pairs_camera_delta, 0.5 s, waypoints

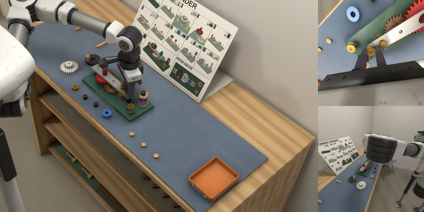R -102 -51 1652, -5 69 72, -38 -68 63, 23. Base. Camera 1235, 5 -69 -72

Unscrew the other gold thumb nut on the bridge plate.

position x=-1 y=-1 z=+0 rotation rx=+2.4 ry=-35.6 rz=-36.9 grip=-23
